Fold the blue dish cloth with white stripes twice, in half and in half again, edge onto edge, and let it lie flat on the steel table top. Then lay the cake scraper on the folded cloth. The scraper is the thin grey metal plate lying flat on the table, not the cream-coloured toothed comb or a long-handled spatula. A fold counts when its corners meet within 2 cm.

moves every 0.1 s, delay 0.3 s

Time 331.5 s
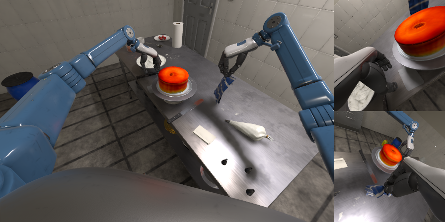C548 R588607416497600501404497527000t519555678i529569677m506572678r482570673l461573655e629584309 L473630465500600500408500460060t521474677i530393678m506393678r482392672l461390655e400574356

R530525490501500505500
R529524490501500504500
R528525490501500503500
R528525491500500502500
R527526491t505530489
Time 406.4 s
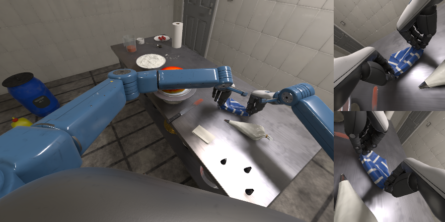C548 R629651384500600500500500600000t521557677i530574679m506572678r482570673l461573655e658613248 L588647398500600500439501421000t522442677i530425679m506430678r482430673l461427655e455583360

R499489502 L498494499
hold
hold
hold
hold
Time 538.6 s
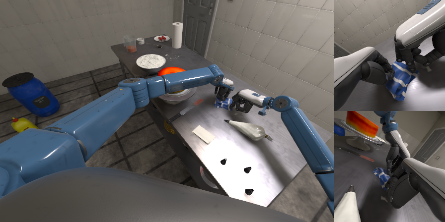C548 R608657399473593525463466587000t530562614i525567677m509562606r486557594l469555584e645628251 L598658419512599497425507434000t522436675i532425678m506431677r483431672l461427655e465590356

hold
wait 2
R499499499i499502501
R500500497
R500500496
R500500495i500501500
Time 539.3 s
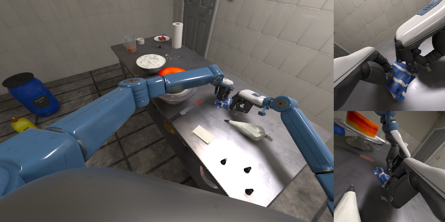C548 R608658399473593525463466587000t530562614i525567677m509562606r486557594l469555584e645629251 L598658419512599497425507434000t522436675i532425678m506431677r482431672l461427655e465590356

R500500495
R501500495i500499500
R500500496i500496499
R500500496
R500500497
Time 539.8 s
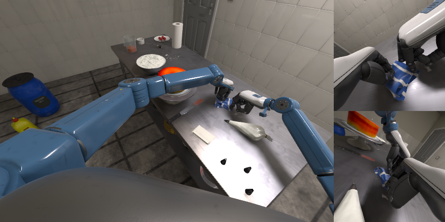C548 R609658397473593525463466587000t530562614i524571678m509562606r486557594l469555584e646629249 L598658419512599497425507434000t522436675i532425678m506431677r482431672l461427655e465590356

hold
Ri500497499
hold
Ri500497499
hold
Ri500497499
R499500498
R500500497
R500500496
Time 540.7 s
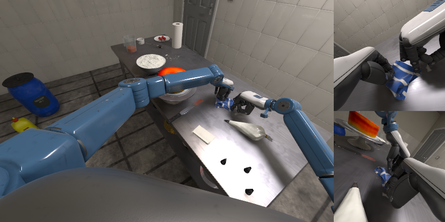C548 R609658395473593525463466587000t530562614i524568677m509562606r486557594l469555584e647629247 L598658419512599497425507434000t522436675i532425678m506431677r483431672l461427655e465590356

R500500496
R500500496i500498499
R500500495
R500500495
R500500495
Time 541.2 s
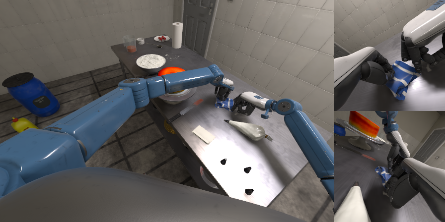C548 R609658394473593525463466587000t530562614i524567677m509562606r486557594l469555584e647628246 L598658419512599497425507434000t522436675i532425678m506431677r483431672l461427655e465590356

R500500497
hold
R499500499
hold
hold
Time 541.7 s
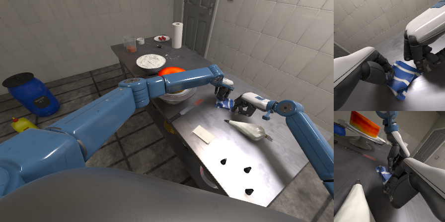C548 R610658393473593525463466587000t530562614i524568677m509562606r486557594l469555584e648628244 L598658419512599497425507434000t522436675i532425678m506431677r483431672l461427655e465590356

R499500498
R499500497
R499500496i501496498
R499500495i501495498
R500500495i501492497
R500499496i500496499
R500499497i500499500
R499499498i500501501
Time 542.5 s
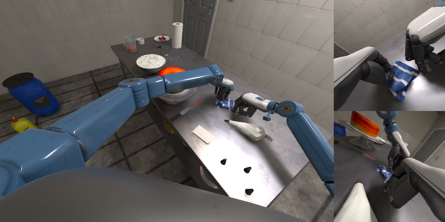C548 R610658391473593525463466587000t530562614i525565675m509562606r486557594l469555584e648628243 L598658419512599497425507434000t522436675i532425678m506431677r483431672l461427655e465590356

Ri499504501
Ri499505502
Ri500502501
R499494499i500502501
R499484499i499502501
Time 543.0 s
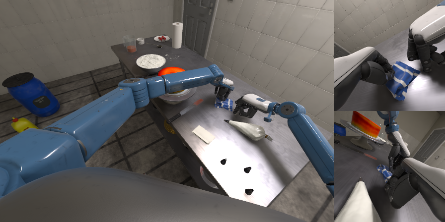C548 R611659390473593525463466587000t530562614i525564675m509562606r486557594l469555584e649628242 L598658419512599497425507434000t522436675i532425678m506431677r483431672l461427655e465590356

R498479504
R495482514
R492489522500499500500
R491493526 L499505499
R492499523
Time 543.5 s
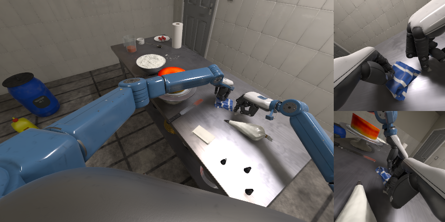C548 R611654390473593525463466587000t530562614i525567677m509562606r486557594l469555584e650627243 L598658419512599497425507434000t522436675i532425678m506431677r483431672l461427655e465590356

R494507515 L498504498
R497513507
R498515502
R499510499
R499505499
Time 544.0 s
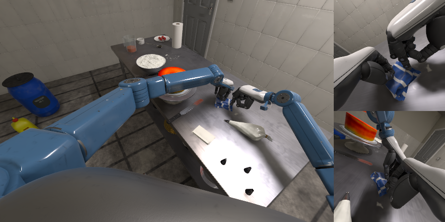C548 R607652401473593524462466586000t530562614i524568677m509562606r486557594l469555584e645627255 L598658419512599497425507434000t522436675i532425678m506431676r483431672l461427655e466590356

hold
hold
hold
hold
R499500499
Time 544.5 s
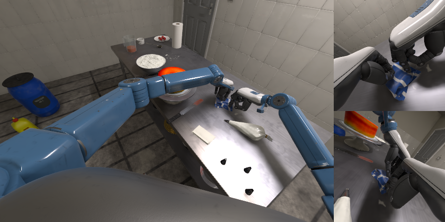C548 R607657402473593525462466586000t530562614i524568677m509562606r486557594l469555584e644628254 L598658419512599497425507434000t522436675i532425678m506431677r483431672l461427655e465590356

hold
R499500499
hold
R499500500
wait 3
R499499498
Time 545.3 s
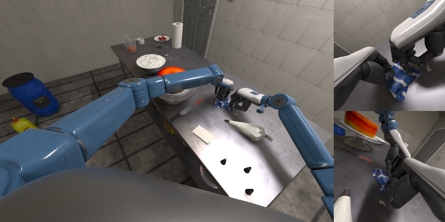C548 R607658402473593525462466586000t530562614i524568677m509562606r486557594l469555584e644629254 L598658419512599497425507434000t522436675i532425678m506431677r483431672l461427655e465590356

R499499495
R499500493i500501500
R499500493
R499500493
R499500493i500497499
R499500493i501495499
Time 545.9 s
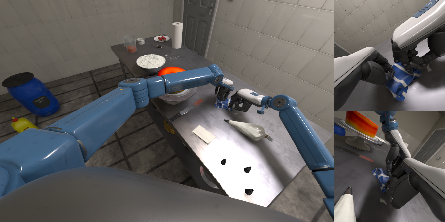C548 R607658400473593525463466586000t530562614i524569677m509562606r486557594l469555584e644629253 L598658419512599497425507434000t522436675i532425678m506431677r483431672l461427655e465590356

R500500493
R500500493i500498499
R500500493
R500500493i500497499
R500500493i501493498
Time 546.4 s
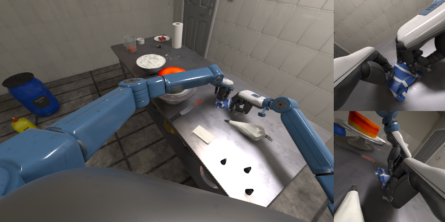C548 R607658397473593525463466586000t530562614i525569677m509562606r486557594l469555584e645629250 L598658419512599497425507434000t522436675i532425678m506431677r483431672l461427655e465590356

R499500495i501492497
R499500497i501493497
hold
Ri501495498
Ri501493497
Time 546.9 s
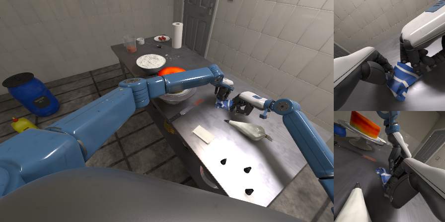C548 R607658395473593525463466586000t530562614i525565676m509562606r486557594l469555584e646629247 L598658419512599497425507434000t522436675i532425678m506431677r483431672l461427655e465590356

R499500498i501492497
R499501497i501492497
R499500496
R499500495i501495498
R500501495i501495498
R500500495i501496498
Ri501496498
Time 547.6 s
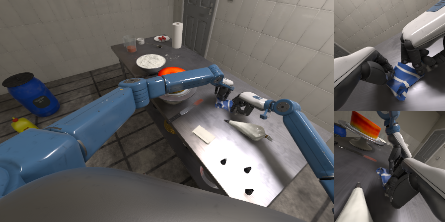C548 R607658394473593525463466586000t530562614i525562675m509562606r486557594l469555584e647629246 L598658419512599497425507434000t522436675i532425678m506431677r483431672l461427655e465590356

Ri500497498
R499500498i500495498
Ri501495498
Ri501493497
R500500498i501492497
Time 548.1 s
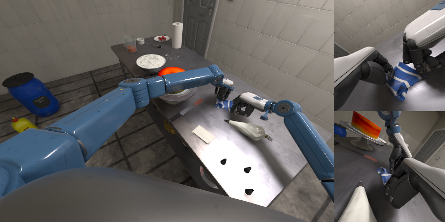C548 R607658392473593525463466586000t530562614i525565675m509562606r486557594l469555584e647629244 L598658418512599497425507434000t522436675i532425678m506431676r483431672l461427655e465591356

R500500496i502491496
R500500495i501492496
R499500494
R499500494
R500501494i502490496
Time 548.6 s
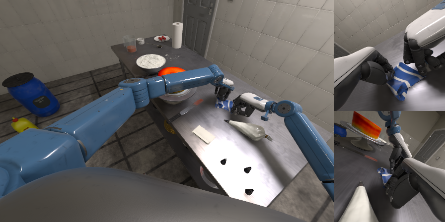C548 R607658391473593525463466586000t530562614i525564675m509562606r486557594l469555584e647629244 L598658418512599497425507434000t522436675i532425678m506431676r483431672l461427655e465591356

R500501494i502488495
R500500494i502487494
R500500494i503485494
R500500494
R500500494i502486494
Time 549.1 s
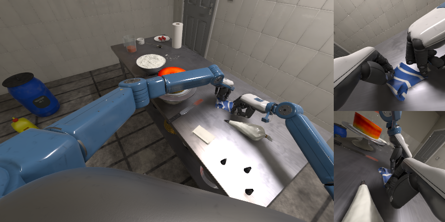C548 R607658389473593526463465586000t530562614i525566676m509562606r486557594l469555584e648629242 L599658418512599497425507434000t522436675i532425678m506432676r483431672l461427655e466591356

hold
Ri500487494
hold
hold
R500500501
R500500504i503486494
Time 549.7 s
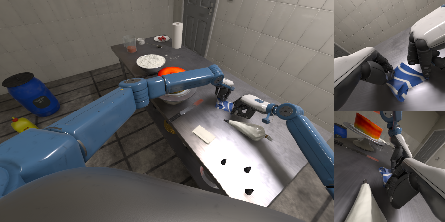C548 R607658388473593526463465586000t530562614i525567676m509562606r486557594l469555584e649629240 L599658418512599497425507434000t522436675i532425678m506432676r483431672l461427655e466591356

R500499506
R500499507499500499500
R499498507
R499497507 L497504501
R499494507i500492496
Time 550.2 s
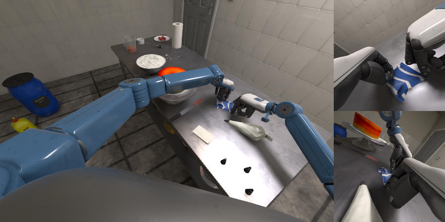C548 R607658390473593525463466586000t530562614i527563675m509562606r486557594l469555584e648629242 L599658418512599497425507434000t522436675i532425678m506432676r483432672l461427655e466591356

R499491506i499494497
R500488505i500496498
R502486504i500497498
R506481501i500498499
R509478498
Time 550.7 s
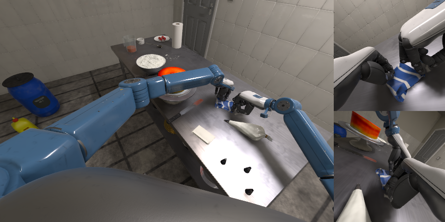C548 R607656394473593524462466586000t530562614i526557673m509562606r486557594l469555584e647628247 L599658418512599497426507434000t522436675i532425678m506432676r483431672l461427655e466591356

R510478496i499498499 L497504500
R508481497i498508504
R504488498i498511505
hold
hold
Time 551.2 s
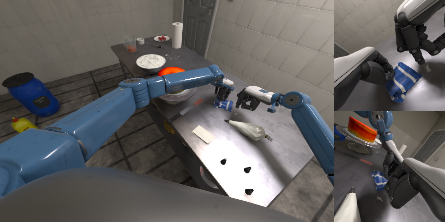C548 R611647394474593525462466586000t530562614i526557672m509562606r486557594l469555584e650625248 L598658418512599497425507434000t522436675i532425678m506432676r483431672l461427655e465591356

hold
R499496502499498499500i500502501 L498495499
R500493505499496497500 L497486499
R501490507498493496500 L493476497500501500500
R501488508498491495500 L488471494
R500485509498489495500 L478470490501503500500
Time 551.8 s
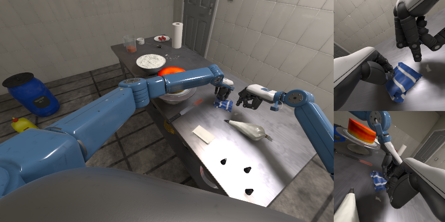C548 R612644394473593524461467586000t530562614i525567676m509562606r486557594l469555584e651623249 L598657418512599497425507434000t522436675i532425678m506431677r482431672l461427655e465590356

R500486509498489494500 L468473485502504501500e466491508
R501487509498490494500 L462475484502504501500e461490508
R502487509498490494500 L462476483501505501500t503476489i497516493m500504497r500496500l500496500
R502487510498490494500 L462477483500505502500
R501487510498490495500 L463476483500505502500t502480491i497514494m500503497
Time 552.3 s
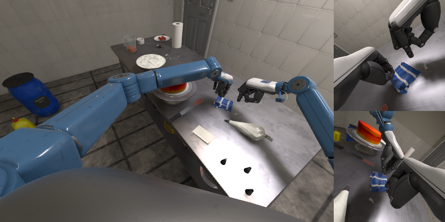C548 R613639398478596517445474579000t530562614i525568677m509562606r486557594l469555584e650617260 L589645415511599499423508436000t522436675i532425678m506431677r482430673l461427655e452586359

R501487509497490495500 L463476483500505502500t502483492i498512495m500502498
R501487509497490494500 L462476483500505502500t501489495i498509497m500501499
R501486509498490494500 L463476483501504502500t500497498i499505498m500499500e468485500
R501487508498490495500 L464478484501504502500t499504500i500501499m500497501
R500490506499492496500 L471482487500504502500i500501500
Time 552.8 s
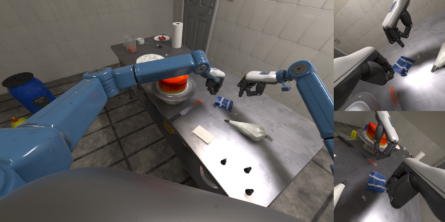C548 R615633403485598509429483568000t530562614i525568677m509562606r486557594l469555584e648608274 L570633407510599503419510443000t521436675i531424678m505430676r482426673l461423655e430582361

R500493505499495496500 L479487491499503502500
L490493494
L496497497t502487495i499507497m500504499
Lt504473489i499515494m501508497
R499498499 Lt504469486i499516493m501509496
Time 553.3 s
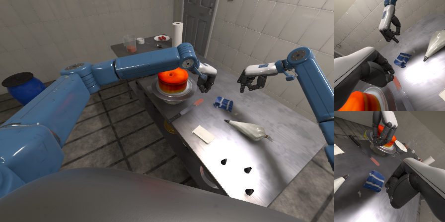C548 R617628407492600505418491556000t530562614i525568677m509562606r486557594l469555584e645600285 L555623400508600505415510448000t520441675i531424678m505427677r482426673l461423655e414576360

Lt503479491i499512495m501506497
Rt500501511i498512503m500500505r500499501 Lt501488495i498508497m500503498
Rt497491538i499531506m499504528r499497518l501497508 Lt500496497i498504498m500501499
Rt494459559i501558504m497533558r497515555l500501538 Lt499504500i499500500m500499500
Rt492426545i504564497m497576561r496556573l495535565 Lt499506501i499499501m500499501
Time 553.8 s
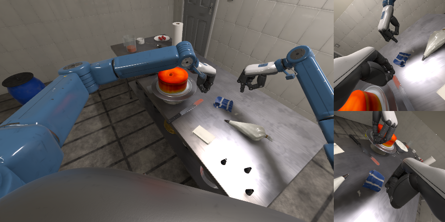C548 R617628407493600504418492556000t530562614i525568677m509562606r486557594l469555584e645600286 L554623400507600504415508448000t521435673i533425678m505428677r482426673l461423655e414575360

Rt495436518i506543494m499570536r497588552l489583551
Rt498467499i505520495m500546509r499572518l491581519
Rt500489498m500520500r501532501l498549494 Lt500500501
Rt500496499r500511498l501518492 Lt501499501i499501499
Li499502499
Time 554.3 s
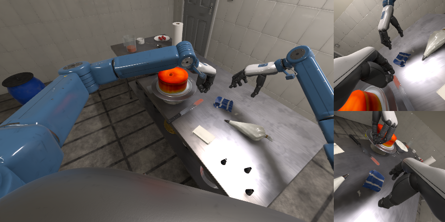C548 R617628407493600504418492556120t522495678i527643679m505629678r482613674l462595654e645600286 L554623400507600504415508448000t520441674i531424679m505427678r482426673l461423655e414575360

Rt500504501i500494501m500499499r500502499l501500500 Lt502484494i499509496m501505497
R499499498t500507501i500491501m500494499r500496500l500495503 L500500499501500499500t504470487i499516493m501508495
R499500498500502500500t500509501i500489501m500491500r500492500l500493504 L502502500502499498500t504468485i498517492m501509495
R499501497500503500500t500510500i500490500m500490500r500490500l500493503 L504504500504499497500t503478490i498513494m501506497
R499501497501504500500t500510500i500490500m500490500r500490500l501493503 L505505501505499497500t502487494i498509496m500504498
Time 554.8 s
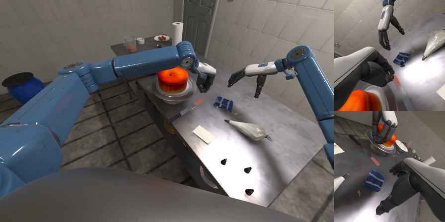C548 R617628407493600505418492556136t522486676i530646677m506648678r482649673l460646646e645600286 L554622400507600504415508448000t520439674i531425678m505427678r482426673l461423655e414575360

R500501497501504500500t499510500i500491500m500490500r500490500l500493503 L506506501505498496500t501495497i499505498m500502499
R500501496501504501500t500510500i500491500m500490500r500490500l500494503 L507506501506498495500t500502500i499501500m499500500
R500501496500504501500t500510500i500490500m500490500r500490500l500493503 L507508501506497495500t500505501i500499501m500499501
R499501496500505500500t500511500i500489500m500490500r500490500l501492502 L508509501507497495500
R499501497501505500500t500511500i500489500m500490500r500490500l500491501 L509508502507497495500
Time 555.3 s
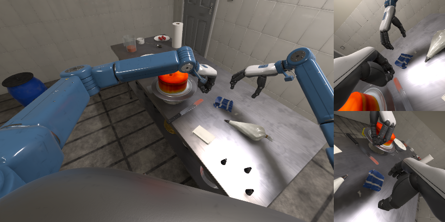C548 R617629407493600506421491560107t521502677i530628678m506633677r482634673l461634652e646602283 L557625401512599510416516447000t520437673i531425678m505428677r482426673l461423655e414579359

R499502497501504500500t500510500i500490500m500489500r500490500l500491500 L509509501507498495500t501494499i499504499m500502499
R500501497501504500500t500510500i500490500m500489500r500490500l500491500 L509508501507498494500t503479493i498512495m501506497
R500501497500504501500t500509500i500490500m500489500r500489500l500491500 L509509501507497494500t505467485i498518492m501510495e505520494
R499501496500504501500t500509500i500490500m500490500r500489500l500490500 L509509502507497494500t504475488i499515493m501508496
R499502496501504500500t500509500i500490500m500490500r500489500l500490500 L509508502508498495500t502484493i498510496m500505498
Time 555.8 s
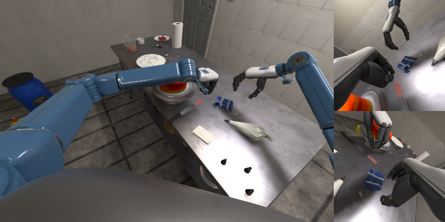C548 R618631405493600507426490567073t521519677i530611678m506615678r483617673l461619655e648604279 L562629403520595522421529446000t520440674i531425679m505427678r482426673l461423655e415588357

R500502496501505500500t500509500i500489500m500490500r500490500l500490500 L509509502508498495500t501493497i498506498m500503499
R500501497501505500500t500510500i500489500m500490500r500490500l500490500 L509509502507497494500t500501499i498502499m500500499
R499501496500504500500t500510500i500489500m500489500r500490500l500490500 L509510501507497494500t499507501i500499500m500499500
R499501497500504500500t500510500i500494500m500489500r500490500l500489500 L509510501507497494500
R499501497501504500500t500510500i500495500m500495500r500494500 L509509502508497495500
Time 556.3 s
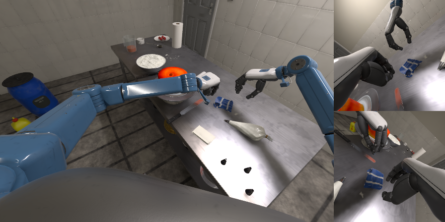C548 R618632404493599508432489573041t521534677i530594678m506598678r483599673l461603655e649606275 L568634405527590535427543447000t520435673i532424678m505428678r482426673l461423655e417599353

R500502496501504501500t500504500m500496500r500494500l500494500 L509509502508497495500t500496499i499504499m500501500
R500502496501504501500t500504500m500497500l500496500 L509509502507497494500t502480493i498512496m501505498
R500501497500505500500t500505499i500497499m500498500 L509510502507497494500t500510502i499499500m501499500
R499500497500505500500t500501500i500500499 L509510501508497495500t500509503i500499501e513525485
R498501497501504500500t499500500i500501500 L509510502508497495500t500507502e514525484
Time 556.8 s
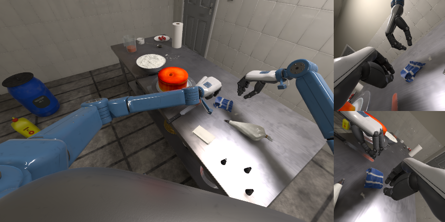C548 R618634403493599509438488577014t522548677i530582678m506585678r482585673l461588655e650608271 L574639407533582547434556450000t520440674i532424678m505427678r482426673l461423655e422613347

R499502496501504500500t500499500m500499500 L509509503507497494500t500502501i500501500
R499502496501504500500 L509510502507497494500t501499500
R500501497500504500500 L508509502507498495500t501499501i499501500
R500501497500504500500 L508508502506498495500t501498501
R499501497501504500500 L506506502505498496500t501498500
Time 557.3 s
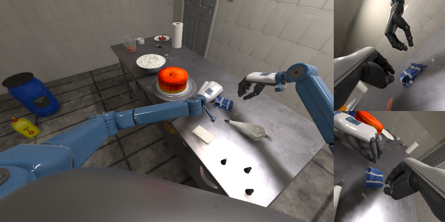C548 R618635402493599511445487582010t521551677i530582678m506583678r483583673l461586655e651610268 L579644409538572558442568454000t520446676i531425679m506426678r482426673l461423655e428626339

R499501497501504500500 L505505500505498497500t501496500i500501499
R500500497500503500500 L504503500504498497500t501489496i499507497m500503498
R499499498500502500500 L502503500503499498500t503476490i498515494m500507497
L500501500t504472488i498517493m501508497
Lt503482492i499512495m501504498
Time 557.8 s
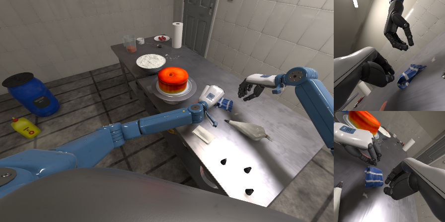C548 R619637401494599512451486586010t522551676i530582678m506582678r483583673l461586655e652611264 L584647411541563566449576460000t521444676i530426678m506426678r482426673l461423655e434636330

Lt502491496i500508497m500501499
Lt501499499i500503499m499499500
Lt500504500i501500500m499498501
hold
R497499501500499500500t500503500i500496500m500497500r500496500l500495500 L499498499498500500500m500499501
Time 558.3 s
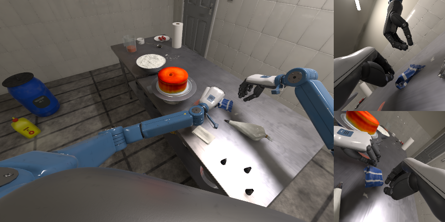C548 R619637400494599512453486587010t522551676i530582678m506582678r483583673l461586655e652611264 L585649411541561568450577461000t521439674i530427678m506429676r482426673l461423655e435639328

R495500503499496500500t500504500i500495500m500495500r500494500l500494500 L498497497495499500500t501494499i499504499m501501500
R493501506498494500500t500504500i500494500m500495500r500494500l501494500 L498496494492499501500t503479492i498511495m501505497
R492501509498493500500t500504500i500494500m500495500r500495499l501496500 L498497492490500502500t505467485i498518491m501509495
R491501510498492500500t500504500m500496500 L498496492489500503500t504475489i499515494m500507497
R490501510498491500500t500504500r500498500 L497496492488500503500t503484493i498510496m500504498e500482517
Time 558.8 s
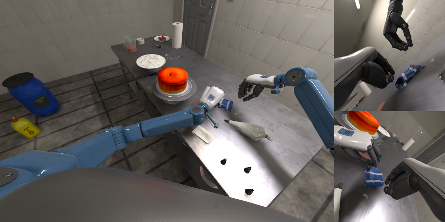C548 R618637401493599512451487586005t522553676i530579678m506579678r482579673l460581655e652611265 L585648410541563566450576458000t520443674i531427678m506427678r482426673l461423655e435638329

R491501509497491500500t500503499i500497499 L498495492488500503500t501493497i497506498m500502499e501482517
R491501509498492500500t501515495i499491496m500496498 L498496492489500503500t500500499i498502499m500499500e502483515
R491501510498492500500t502520492i499488495m500495497 L498496491489500503500t500506501i500499500m500498501
R490501510498491499500t501511496i499493497m500498499 L498496492488500503500t500506501
R490501509498491499500t500501499i500497499m500501500 L498496493488500503500t500504501
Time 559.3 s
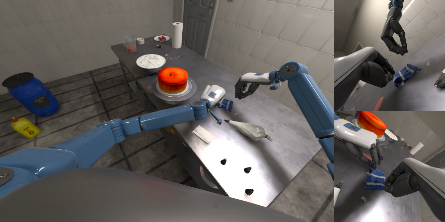C548 R614639406492599506438490578000t522557677i530574679m506573678r482574673l461577655e647609276 L584648406538576553448564444000t520438673i532427678m505429677r482426673l461423655e434631335

R490501509498492500500t500499500i500498499m500501501 L498497493488500503500t501495499i499503499m500502499
R491501510498492500500 L498496492489499502500t503479493i498511496m501506497
R490502510498492500500 L498496492489499502500t505467486i498518492m501509495
R489505509498492499500 L498497493490500503500t504476490i498515494m501506497
R488508508498493499500 L498497495491500503500t502485494i497510496m500504498
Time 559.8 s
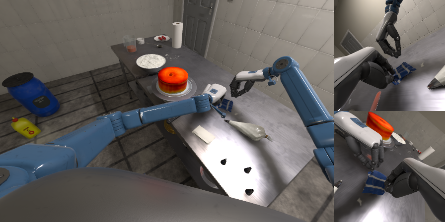C548 R610640411491600500427493568000t521558676i530574678m506572677r482574673l461577655e640606287 L583648401533587536445549432000t520443674i531427678m505427677r482426673l461423655e435625340

R488510507499495500500 L499498496494500502500t501494497i497505498m500502499e504491507
R490512505499497500500 L499497497497500500500t500501499i499502499m499500500
R492513502499498499500 L498498498499500500500t500508502i500499501m500498501
R492513501
R492514500 Lt500505501
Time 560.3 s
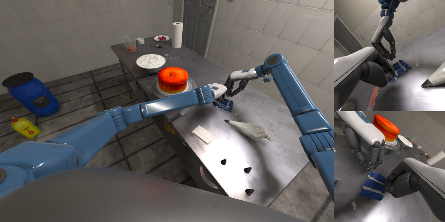C548 R605644416491600496418495557000t521558676i531574678m506572677r482574673l461577655e633602297 L583648397530593521444535425000t520437673i532427678m506428677r482426673l461423655e437620343

R492514500 Lt502488496i499507497m500504499
R493512501t501502500i499497499 Lt504472489i498515493m501508496
R493512500 Lt504467485i497518491m501509495
R495508500501500500500t501508497i499492498m500498499r500496500l500495500 Lt503477490i497514494m501506497
R497503499t503523491i499485495m501495497 Lt502486494i497509496m500504498
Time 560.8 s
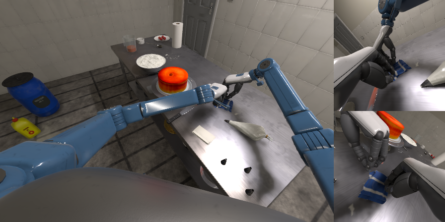C548 R601652417492599494417497556000t521558676i531574678m506572677r482574673l461577655e629604299 L582647397530593520444534424000t520442674i532427678m505427678r482426673l461423655e437620344

Rt505535484i498478491m501491496 Lt501494497i498505498m500502499
Rt505535483i497478490m501492496 Lt500501500i499502500m499500500
Lt499508502i500499501m499498501
Rt505530485i492482491 L499499500m500498501
Rt505525487i491487494 Lt500505501i500499500
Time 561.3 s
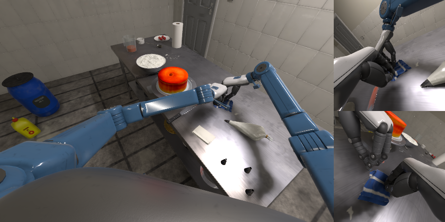C548 R600656418492600495417496556000t521562675i532572678m506571677r482570673l461573655e628606298 L582647397530593520444534424000t520437672i532426678m506428677r482426673l461423655e437620344

Lt501494498i499504498m501502499
Ri495482492 Lt502490497i499507497m500504498
Rt508524488i498480491m501488494 Lt517486497i501494502m500495502r500498501
Lt546469486i506441504m498458511r498484506l497493501
Lt561453468i508395482m499401501r494431504l486467502
